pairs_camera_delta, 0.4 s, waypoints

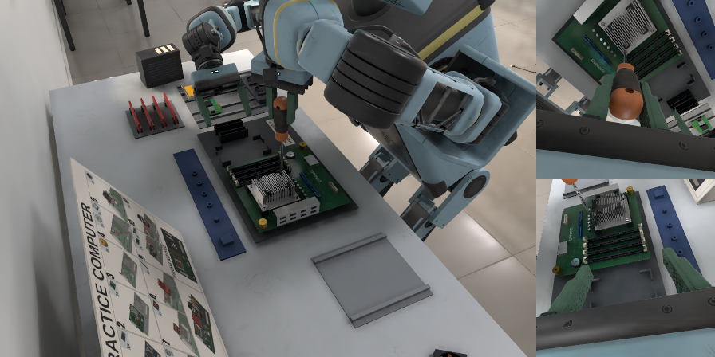R -95 -149 1077, 34 92 -19, -92 28 -29, 90. L 28 -132 927, 2 74 67, -88 -31 37, 31. Base. Camera 732, -2 -75 -66

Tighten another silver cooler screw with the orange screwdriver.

R: position x=+0 y=+0 z=+0 | L: position x=+0 y=+4 z=+3 rotation rx=+0.0 ry=+0.1 rz=+0.1 grip=-31 | base forward=+0 left=+0 turn_left=+0.0
